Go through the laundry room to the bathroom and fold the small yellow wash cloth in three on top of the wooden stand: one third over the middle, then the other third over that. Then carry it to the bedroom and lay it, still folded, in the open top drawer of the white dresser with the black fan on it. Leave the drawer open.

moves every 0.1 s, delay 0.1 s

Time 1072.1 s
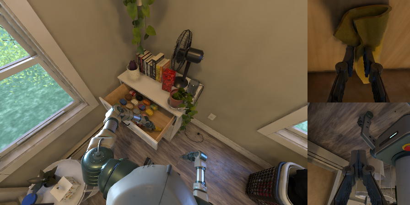C555 R560773296457589513509518402000e561701216 L501773360532595503544483588016e440656337 E525555

L498484489490499506500
L500478494494498505512
L500473501497497505500
L500470508499496505540
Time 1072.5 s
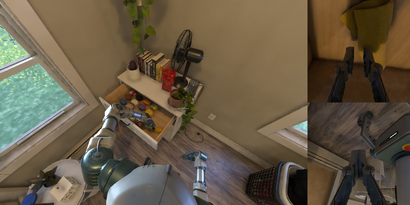C555 R560773296457589513509518402000e561701216 L500766357524597492543497590019e439653339 E525555

L500469516500496504534
L500471521500496504537
L500474520500496504500
L500479516501497504500
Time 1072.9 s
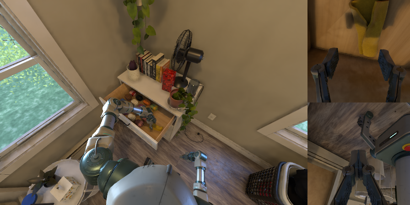C555 R560773296457589513509518402000e561701216 L500754364519598493537500593075e438644343 E525555

L500487508
L501495502500499501500
hold
L500498499
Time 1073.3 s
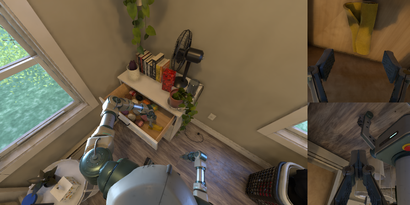C555 R560773296457589513509518402000e561701216 L500750368516598494535500594080e439640344 E525555

L500498499
hold
L500500499
L496508499501502501500e506505500
L492518498501503502500
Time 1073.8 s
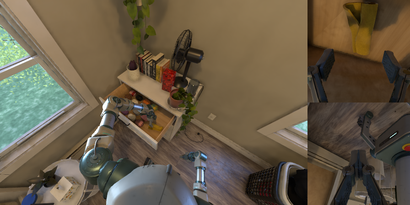C555 R560773296457589513509518402000e561701216 L500750368516598494535500594080e439641344 E525555

L487527498501504503500
L485532499502505504500
L487529499502504504500
L491521498502503502500
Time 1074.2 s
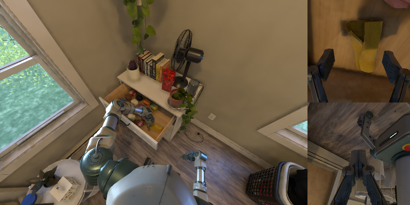C555 R560773296457589513509518402000e561701216 L494763367511599494541501591080e442647342 E525555

L495510499501502501500
L498502499
hold
hold
L502505505
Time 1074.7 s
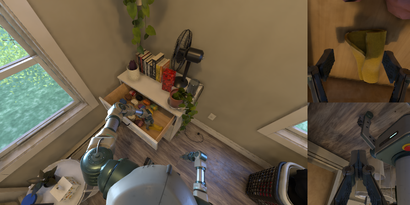C555 R560773296457589513509518402000e561701216 L492767367510599495543501590080e444652340 E525555

L503511510
L503512511
L503508510501500500500
L502505508
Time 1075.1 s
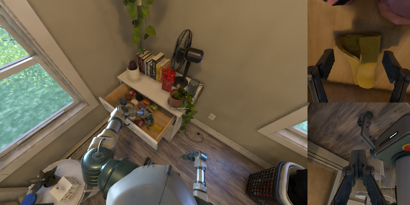C555 R560773296457589513509518402000e561701216 L493772371510599494543501590080e448657337 E525555

L502503507
L503503507
L502505505
L502505504
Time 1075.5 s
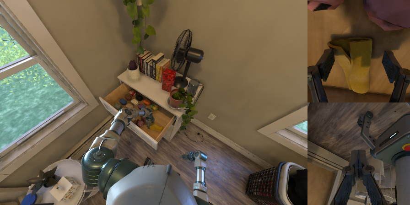C555 R560773296457589513509518402000e561701216 L494774375510599495543500590080e453662334 E525555

L500505503
L501503501
L500500499
hold
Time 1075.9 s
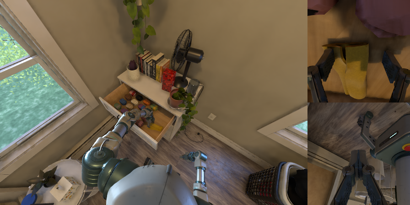C555 R560773296457589513509518402000e561701216 L495777376510599495543500590080e458666331 E525555

hold
L501494498
L501489498
L502487496
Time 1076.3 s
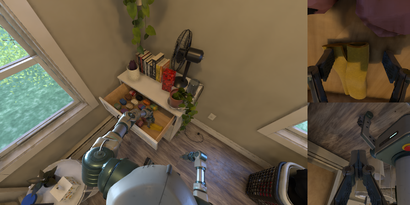C555 R560773296457589513509518402000e561701216 L495776376510599495543500590080e456664333 E525555

L502486495
L505482491
L507477490
L508477488
